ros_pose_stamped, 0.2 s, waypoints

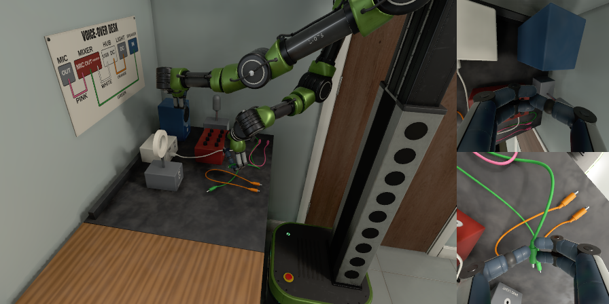R 448 100 70, 4 0 -100, -70 71 -3, 5, tips 0 -12 128, 12 10 130, -12 11 131. L 706 -104 221, 2 -47 -88, -1 -88 47, 0, tips 0 4 128, 12 -3 130, -12 -3 130. Base. Camera 329 951 688, 14 -83 -54, -98 -18 2
right_pose: {position: {x: 0.4475, y: 0.1002, z: 0.0696}, orientation: {x: -0.380, y: 0.925, z: -0.009, w: 0.016}}
right_gripper: {position: 0.0050}
right_thumb: {thumb_x: 0.0000, thumb_y: -0.0116, thumb_z: 0.1277}
right_index: {index_x: 0.0115, index_y: 0.0102, index_z: 0.1297}
right_middle: {middle_x: -0.0115, middle_y: 0.0108, middle_z: 0.1305}
left_pose: {position: {x: 0.7057, y: -0.1040, z: 0.2210}, orientation: {x: 0.970, y: -0.005, z: 0.010, w: 0.243}}
left_gripper: {position: 0.0000}
left_thumb: {thumb_x: 0.0000, thumb_y: 0.0037, thumb_z: 0.1282}
left_index: {index_x: 0.0115, index_y: -0.0034, index_z: 0.1304}
left_middle: {middle_x: -0.0115, middle_y: -0.0032, middle_z: 0.1300}
base: {forward: 0.0000, left: 0.0000, turn_left: 0.000}

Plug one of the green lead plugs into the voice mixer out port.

right_pose: {position: {x: 0.4474, y: 0.0319, z: 0.0939}, orientation: {x: -0.247, y: 0.969, z: -0.014, w: 0.005}}
right_gripper: {position: 0.0000}
right_thumb: {thumb_x: 0.0000, thumb_y: -0.0068, thumb_z: 0.1251}
right_index: {index_x: 0.0115, index_y: 0.0073, index_z: 0.1281}
right_middle: {middle_x: -0.0115, middle_y: 0.0060, middle_z: 0.1278}
left_pose: {position: {x: 0.7057, y: -0.1037, z: 0.2210}, orientation: {x: 0.970, y: -0.005, z: 0.010, w: 0.242}}
left_thumb: {thumb_x: 0.0000, thumb_y: 0.0015, thumb_z: 0.1273}
left_index: {index_x: 0.0115, index_y: -0.0008, index_z: 0.1294}
left_middle: {middle_x: -0.0115, middle_y: -0.0014, middle_z: 0.1290}
base: {forward: -0.0001, left: 0.0000, turn_left: 0.000}
